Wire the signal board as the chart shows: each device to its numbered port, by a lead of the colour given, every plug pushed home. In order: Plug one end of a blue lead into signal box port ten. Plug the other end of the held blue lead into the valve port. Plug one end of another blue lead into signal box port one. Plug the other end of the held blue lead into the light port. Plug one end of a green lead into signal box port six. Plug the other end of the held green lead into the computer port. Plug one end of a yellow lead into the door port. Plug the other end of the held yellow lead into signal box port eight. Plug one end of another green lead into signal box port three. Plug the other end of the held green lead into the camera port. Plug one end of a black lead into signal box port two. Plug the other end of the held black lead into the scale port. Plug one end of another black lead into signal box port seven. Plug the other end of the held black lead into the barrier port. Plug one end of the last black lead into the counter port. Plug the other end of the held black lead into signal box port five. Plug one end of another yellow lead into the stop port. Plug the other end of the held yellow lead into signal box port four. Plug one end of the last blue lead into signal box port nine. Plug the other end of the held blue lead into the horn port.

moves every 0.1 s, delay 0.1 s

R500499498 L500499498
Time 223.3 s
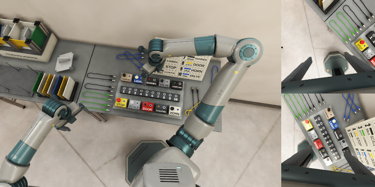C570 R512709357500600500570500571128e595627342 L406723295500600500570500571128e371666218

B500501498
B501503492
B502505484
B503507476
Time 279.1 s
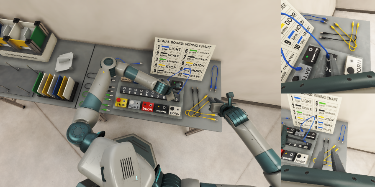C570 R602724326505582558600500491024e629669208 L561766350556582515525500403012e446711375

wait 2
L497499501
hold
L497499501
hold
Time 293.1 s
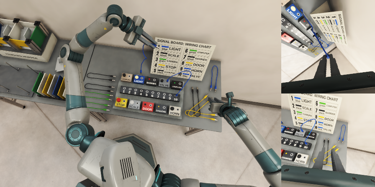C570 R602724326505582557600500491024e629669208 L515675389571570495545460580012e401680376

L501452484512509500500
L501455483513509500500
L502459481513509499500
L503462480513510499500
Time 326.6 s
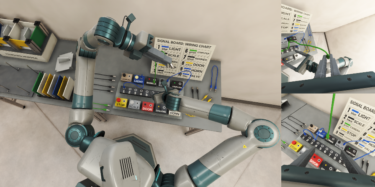C570 R522727343484582555596500527100e606650268 L524638338584554489551416481012e426668376

L506499498503505497500
L504499498503504498500
hold
hold
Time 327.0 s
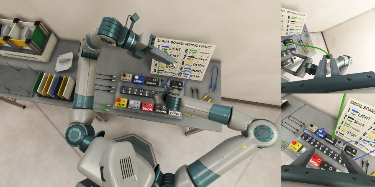C570 R522727343484582555596500527100e606650268 L527638338585551486547415474012e428671376

hold
hold
hold
hold
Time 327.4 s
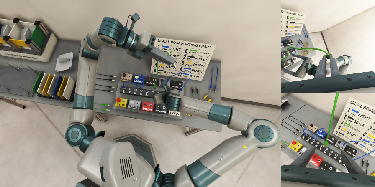C570 R522727343484582555596500527100e606650268 L527638338585551486546415473012e428671376

R499499499
L499500498
hold
R499499499
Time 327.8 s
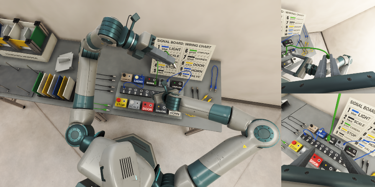C570 R522727343484582555596500527100e605650268 L527638338585551486546415473012e428671376

hold
hold
hold
hold
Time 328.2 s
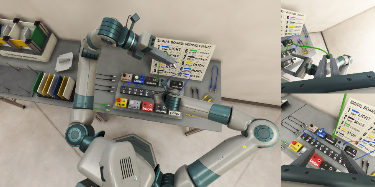C570 R522727343484582555596500527100e605650268 L527638338585551486546415473012e428671376

hold
hold
hold
hold
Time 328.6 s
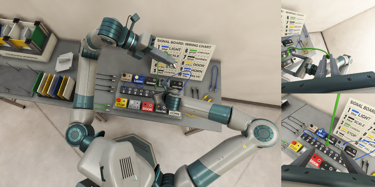C570 R522727343484582555596500527100e605650268 L527638338585551486546415473012e428671377

hold
hold
hold
hold
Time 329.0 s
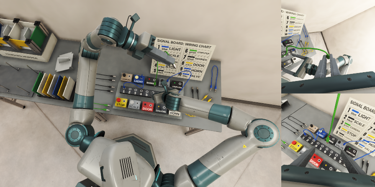C570 R522727343484582555596500527100e605650268 L527638338585551486546415473012e428671376

hold
hold
hold
hold
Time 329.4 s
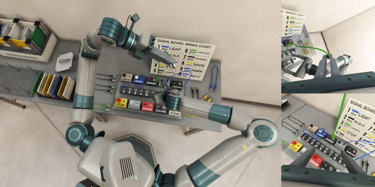C570 R522727343484582555596500527100e605650268 L527638338585551486546415473012e428671376

hold
hold
hold
hold
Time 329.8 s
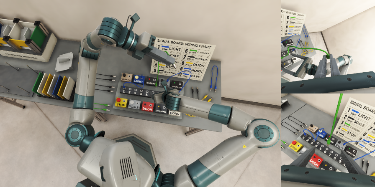C570 R522727343484582555596500527100e605650268 L527638338585551486546415473012e428671376

hold
hold
hold
hold
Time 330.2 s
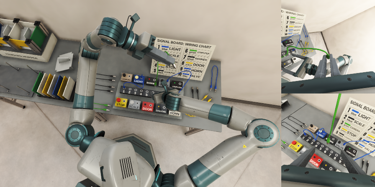C570 R522727343484582555596500527100e605650268 L527638338585551486546415473012e428671376

hold
hold
hold
hold
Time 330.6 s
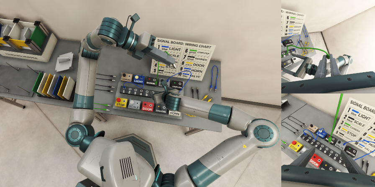C570 R522727343484582555596500527100e605650268 L527638338585551486546415473012e428671376

hold
hold
hold
hold
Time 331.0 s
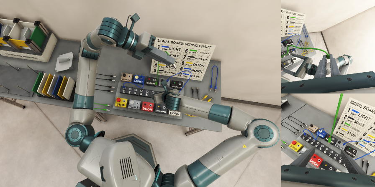C570 R522727343484582555596500527100e605650268 L527638338585551486546415473012e428671376

R495491516
R491484533
R487480546
R487482548500500499460
